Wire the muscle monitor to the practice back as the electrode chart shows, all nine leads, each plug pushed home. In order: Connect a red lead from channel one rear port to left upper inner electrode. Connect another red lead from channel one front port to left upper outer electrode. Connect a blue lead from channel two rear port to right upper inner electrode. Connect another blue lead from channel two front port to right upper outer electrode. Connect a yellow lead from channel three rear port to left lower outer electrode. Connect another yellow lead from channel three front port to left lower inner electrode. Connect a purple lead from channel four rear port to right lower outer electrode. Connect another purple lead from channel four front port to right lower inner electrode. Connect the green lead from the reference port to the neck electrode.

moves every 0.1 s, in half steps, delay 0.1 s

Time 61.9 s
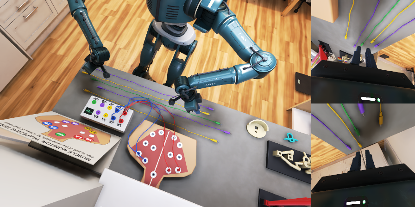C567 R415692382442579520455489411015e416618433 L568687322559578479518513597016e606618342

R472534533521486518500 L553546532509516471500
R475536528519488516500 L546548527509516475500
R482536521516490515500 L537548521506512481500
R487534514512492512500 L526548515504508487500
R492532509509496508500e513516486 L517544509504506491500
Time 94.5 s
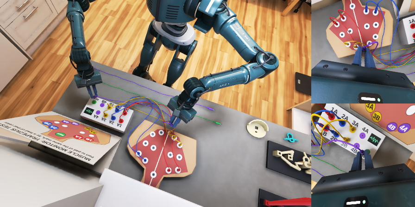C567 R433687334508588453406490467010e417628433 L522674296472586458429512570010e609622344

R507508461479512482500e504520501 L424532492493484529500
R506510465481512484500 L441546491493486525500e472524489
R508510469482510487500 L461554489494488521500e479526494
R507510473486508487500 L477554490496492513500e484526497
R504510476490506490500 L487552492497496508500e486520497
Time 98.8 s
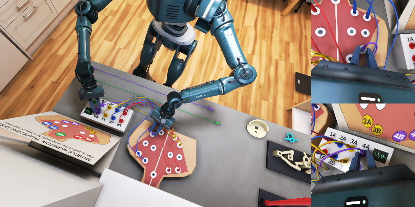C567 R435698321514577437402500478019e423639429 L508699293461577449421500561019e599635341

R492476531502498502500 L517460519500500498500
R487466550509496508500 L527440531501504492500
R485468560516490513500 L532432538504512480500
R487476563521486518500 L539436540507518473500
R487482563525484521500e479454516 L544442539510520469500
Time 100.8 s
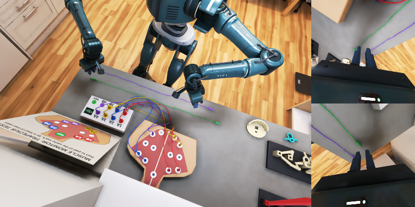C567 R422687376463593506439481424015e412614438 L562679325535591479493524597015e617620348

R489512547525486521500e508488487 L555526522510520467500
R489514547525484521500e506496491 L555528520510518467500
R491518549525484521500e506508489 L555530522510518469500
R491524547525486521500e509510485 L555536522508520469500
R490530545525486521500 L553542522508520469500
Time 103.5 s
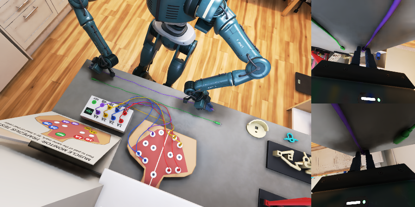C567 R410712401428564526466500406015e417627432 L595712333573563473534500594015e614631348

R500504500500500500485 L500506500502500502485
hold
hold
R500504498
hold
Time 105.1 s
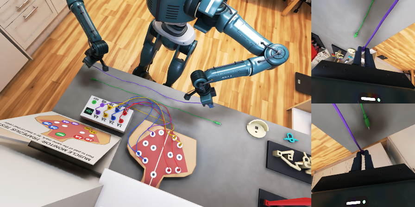C567 R416692389453587515446484417010e410613442 L581684327550584479501524597010e625620355

R517482462477514480500 L453470479489478528500
R517484460477514480500 L451474477489480528500
R517488460477514480500 L451478477487480528500
R517490460477514480500e497498508 L451478477486478530500
R519492461477514480500 L449480478486478530500
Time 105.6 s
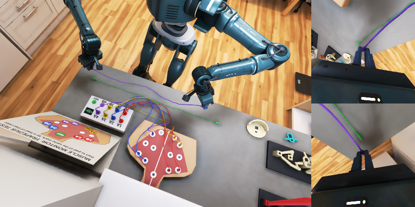C567 R420688378472596500432480430010e409613445 L568677321530592477473532591010e623618353

R518490459477514482500 L449484478489478528500
R515494460477514482500 L447486478487478528500
R517496460477514480500 L447488476487480528500
R519496461477514480500 L447490476486480530500
R518498459477514480500 L445492476486478530500e490494488
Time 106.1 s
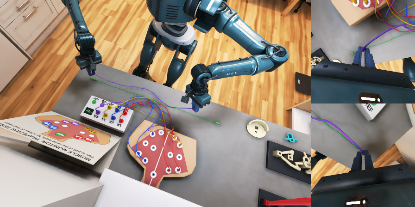C567 R425686368487598484420480443010e408616447 L555673315512595470450532580010e620618351

R518500457477514480500 L444494475489478528500
R518498457477514482500 L442496473489480528500
R520500457477514482500 L442500473486480530500
R520502455477514480500 L440502473486478530500
R521506453477514480500 L440508471487478528500
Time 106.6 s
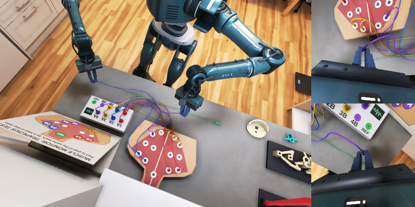C567 R430686357502593464410485458011e408622447 L539672308493591459426523564010e615619347

R522506449477514482500 L439514468487480528500
R522506447477514482500e508524487 L439524468487480528500
R522508449477514482500e508520487 L443534467487480528500
R519512453481512484500 L458546472489482526500
R516512458484510487500 L473554479490484523500
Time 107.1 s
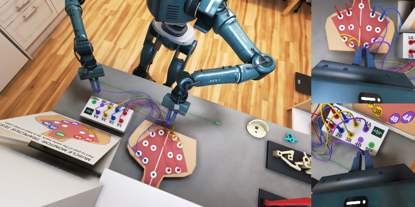C567 R436688343511582445404495473011e410629444 L523679299480582446411508546010e607624342

R513510464488508490500 L484552485493488515500
R510510467491504492500 L492548490496494509500e487512496
R509510471494502497500 L496540491497496506500e492512499
R509510475 L497534493e492512499
R504508487 L501522496e494508499
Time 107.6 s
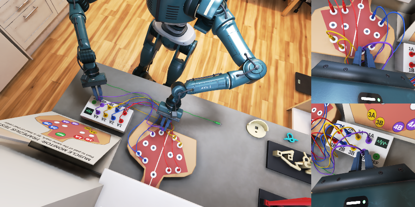C567 R439691332514576437402500478011e414633438 L519692296476577441407500538010e603629342

R499506496 L500508498
hold
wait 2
L500500500
R500500500 L500502500
R500504498 L500508500
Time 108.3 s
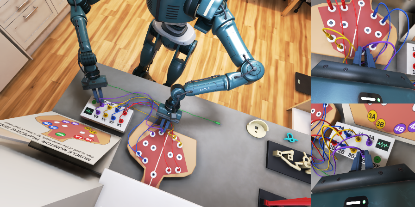C567 R439692332514577437402500478011e415634438 L519693295476577441407500538010e603630342

R500508498 L500512500
R502512500 L500512500
R500514500 L502514502
R500516500 L502516502
R500514500 L500514500
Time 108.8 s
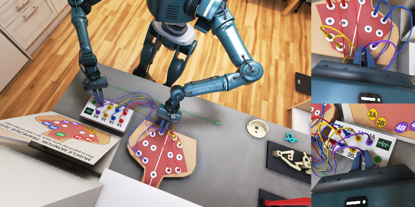C567 R439694332514577437402500478011e415635437 L519697295475577440407500538010e603631342

hold
R500506500
hold
L502504500
R500506500 L502506500
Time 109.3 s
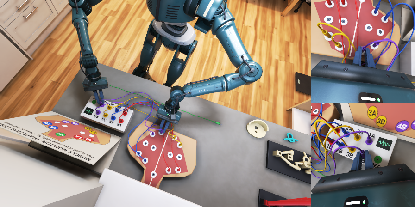C567 R439696332514576437402500478011e415636437 L519698295475576440407500538010e603632342

R500512500 L502514500
R500520500 L502522502
R500524500 L502526500
R500526500 L502528500
R500522500 L502522500
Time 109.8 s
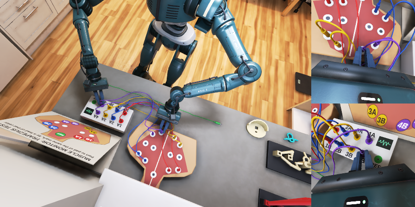C567 R439698332514576436402499478011e416637437 L519700295475575439407500538010e602633342

R500520500 L502524500
hold
L502522500
R500512500 L502516500
R500506500 L502508500
R500502500 L500504500
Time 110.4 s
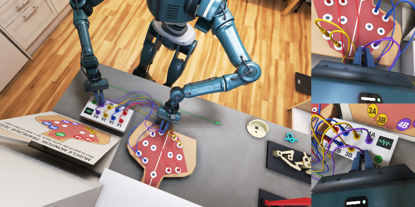C567 R439698332514576436402499478011e416637438 L519700295475576440407500538010e602633342

R500498500 L500500500
hold
hold
hold
R500498500500500500514 L500500500500500498515
R500498500500500500508 L502500502500500498509
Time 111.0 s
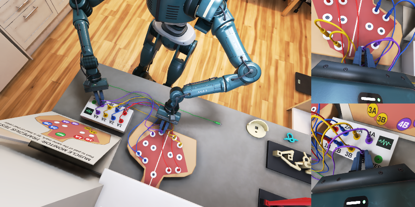C567 R439698332514577437402500478011e416637437 L519700295476577440407500538010e602633342

hold
hold
hold
R498490512502500500500 L502480509
R493474527506498503500 L510454524500502498500
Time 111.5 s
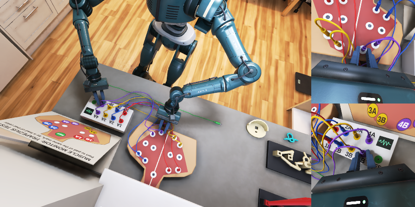C567 R439696333514577438403499478019e415636438 L520697297476577441408501538019e603632342

R490468535511494508500 L516434533504508491500
R489472537516488515500 L518428536510514481500e522460504
R489478537521486518500 L518430536513518476500e512458500
R489482537523486518500 L518430536513522472500
R489486537523486518500 L522434535514522470500
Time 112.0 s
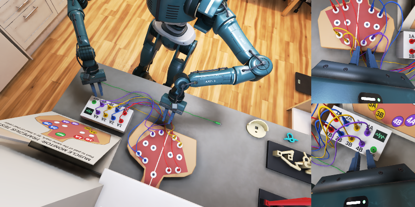C567 R436689344508588453406490466019e412628440 L525677307484586451416514553019e608623343

R488486534523486520500e499462494 L529438532514522470500
R488490534523486520500 L540452528514522470500
R490490533523486518496 L551468522514522470496
R488494532523486518500 L558484515514522470500
R488496530523486520500 L561496509514522470500e521488510
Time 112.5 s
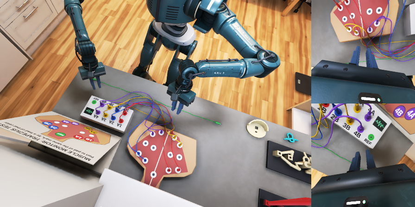C567 R432686353495596473415482451015e412620438 L538668313500593464435527571015e611618345

R488496530523486520500 L562506505514522470500e519492510
R489498528523486518500 L560512505512522470500e515496507
R491502529523486518500 L558516505512520470500e513500506
R491500529521486520500 L557514500513520472500
R488502530521486520500 L557518500513522472500
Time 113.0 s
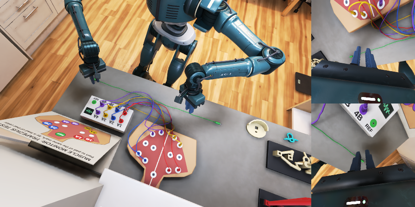C567 R430686360481598490425479437015e415615434 L552671314518595473457532584015e616617347

R491506529523486518500 L557520502512522470500
R491508527523486518500 L555520502512520470500
R489508526523486520500 L555520500513520472500
R489510526523486520500 L555524502513522472500
R491512527521486520500 L553526501512522470500
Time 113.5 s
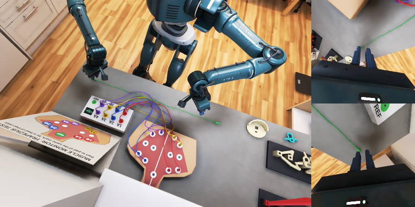C567 R427688368463593507438481424015e418613429 L568677314538590478485529594015e618618349

R491516525521486518500 L553528500512522470500
R492518523523486518500 L553530500513522472500
R492522521523488520500 L555532500513520472500
R494524519521486520500 L553536500511520472500
R494528519523486518500 L553542501511522472500
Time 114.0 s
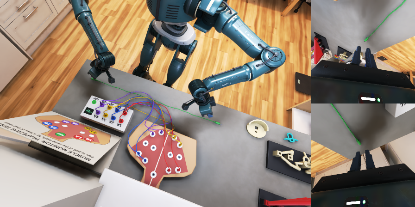C567 R425694375444580519454489412015e423616424 L584687314559578479514517598015e619620350

R495530517523486518500 L553548501513522472500
R496532513519488518500 L547552500511520474500
R498534510517488517500e531524473 L538554501511518476500
R499532506516490513500e531522477 L528550501508514481500e482510487
R500526502512492510500 L520544500506512487500
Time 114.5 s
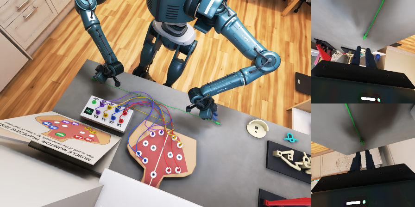C567 R424703377430567526464499407015e431622417 L595701314571566475532502595015e617624348

R500524502507496507500 L511538498503508492500
R500524502504498503500 L506538501
R500518500 L502526500
R500510500 L500512500
hold
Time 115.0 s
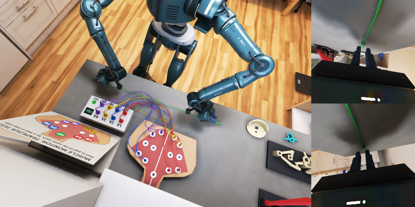C567 R424707378428564526466500406015e434627416 L596707314572564474534500594015e614627347

hold
R481506505 L516504493
R464512508 L529510485
R468518508500500502500 L529516487
R481520505 L518520493
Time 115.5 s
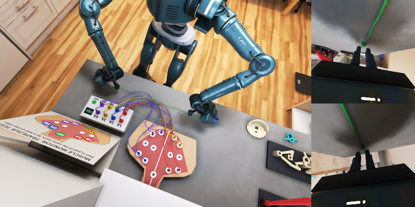C567 R418710379428564526466500406015e432628417 L601710312572564474534500594015e615627348

R491520502 L507520497
R498514500 L500516500
R500508500
L500504500
hold
R502506500500500498485 L500504500500500500485
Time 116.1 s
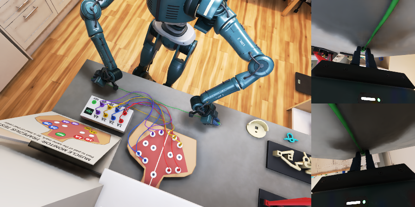C567 R417712379427564526466500406015e432630417 L601712312572564474534500594015e614628347

hold
hold
hold
hold
hold
R500486498495502495500 L497472495500500502500
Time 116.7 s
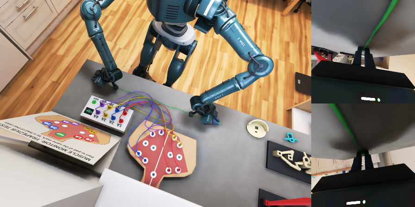C567 R417712379428564526466500406010e432630417 L601712312572564474534500594010e614628347

R500466498492506490500 L491440492499498506500
R499454496486510487500 L480420486495490515500
R501456496481512484500 L467418478492484523500
R501460492479514482500 L455426469491480527500
R502464490479514480500 L448436464489480526500
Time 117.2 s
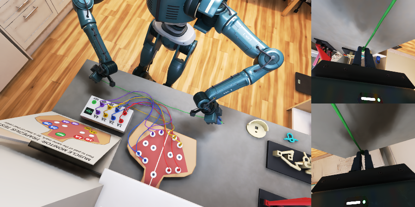C567 R417702378439576522457491410010e424621424 L594693307564574477523510597010e620622351

R502466490477514480500 L444448461489480528500
R502470488477514482500 L442456459490480531500
R501472484479514482500 L442462459488480530500
R503474482479514480500 L442468459489480528500e479484482
R503478482477514480500 L440472459488480530500
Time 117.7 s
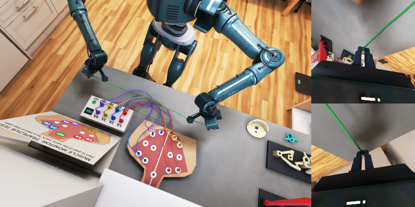C567 R418693374457589512443483420010e416616432 L579681296546587479500523597010e616619347

R504480480477514482500 L440476459488480530500
R504482476479514482500 L442480461488480530500
R505484474479514480500 L442482461488480530500
R506486477477514480500 L442484459490480531500
R506488477477514482500 L440486459490480531500
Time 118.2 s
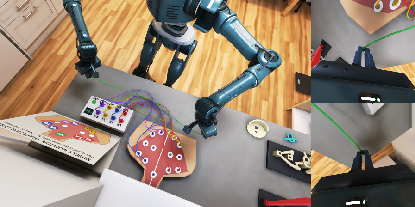C567 R419688368475597497429479433010e412616439 L563675285523594477473529592010e609617343

R507490473479514482500 L440488459488480530500
R507492473479514480500 L440490459488480530500
R507492471477514480500 L440490459488480530500
R507494471477514482500e491504517 L439492458489480528500
R510496469477514482500 L439496458489480528500e472502489
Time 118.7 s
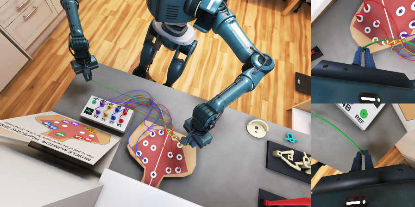C567 R422686360491597479417481447010e409618444 L546673273502595470448527581010e602619340

R508496469477514480500 L435498456488480530500e470498488
R508498469477514480500 L433498453488480530500
R508504467477514482500 L433502453488480530500
R508504465477514482500 L431506453488480530500
R508504465477514480500 L430512451488480530500
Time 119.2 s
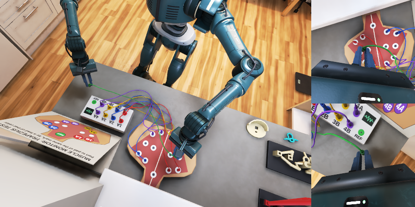C567 R424686350505590457407488464010e408623447 L526673259480588457425515565010e591621336

R511508463479512480500 L428520448486480530500
R511510461479512482500 L432532449489480526500
R511510463481512484500 L445544457490484523500
R508508469482510487500 L459552468490486521500
R507510475486508489500 L476554477493490515500
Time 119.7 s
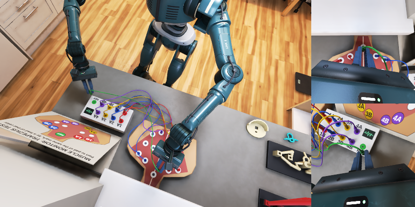C567 R427689341513579441403498476010e409630447 L511684248469578446414501551010e577629335

R506510477489506492500 L486552485497494508500
R506510477495504495500 L494546491497498504500
R506512479 L497538493
R504508487 L499522496
R501504494 L498508498
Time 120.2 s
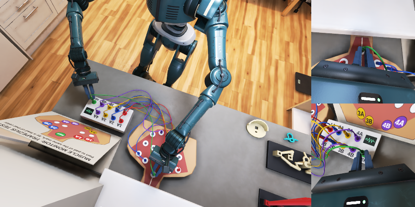C567 R428691336514577438402500478010e411634443 L509693246468576444413500550010e570636336

hold
hold
hold
R498504502 L500502500
R498510502 L500506500
R498514502 L500510500
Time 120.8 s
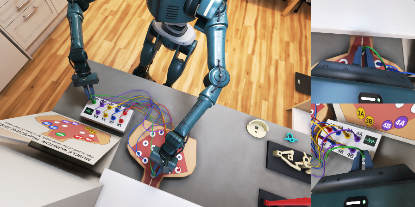C567 R428692336514577438402500478010e412634443 L509694246468577444413500550010e570636336

R500514500 L500512498
R500514500 L500514498
R502514500 L500516500
hold
R498508500 L500508500
